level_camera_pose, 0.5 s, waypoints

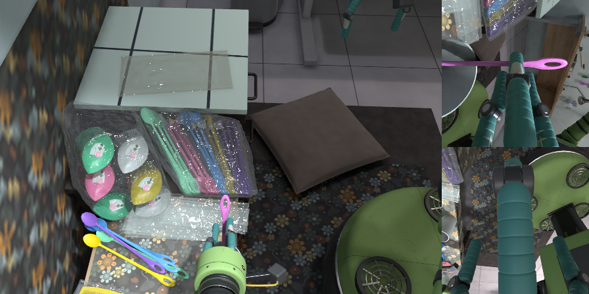R 272 492 683, 0 100 0, 74 0 67, 102. L 5 716 359, 7 42 90, -47 -79 40, 20. Camera 888, 0 79 61, 100 0 0
R568623421500600500574500567102 L501679340507542590453421540020

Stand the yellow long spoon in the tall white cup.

L498678336505557582452429552020
